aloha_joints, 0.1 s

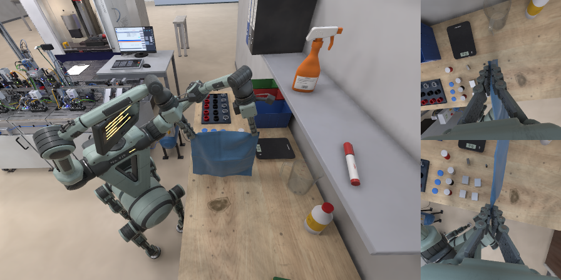R joints 150 -4 -98 63 -35 84 26, 415 212 333, 19 33 -92, 72 -69 -10, 3. L joints 143 33 -118 52 -77 114 53, 588 391 335, 16 27 -95, 71 -70 -7, 3. Torso joints 293. Camera 879 -119 826, -53 50 -69, 71 71 -4
[2.500, 0.581, -2.053, 0.908, -1.348, 1.988, 0.919, 0.03, 2.614, -0.067, -1.718, 1.104, -0.604, 1.460, 0.453, 0.03, 0.293]

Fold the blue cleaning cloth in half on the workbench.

[2.510, 0.633, -2.062, 1.019, -1.364, 1.970, 0.965, 0.00, 2.614, -0.052, -1.717, 1.179, -0.611, 1.399, 0.489, 0.00, 0.293]
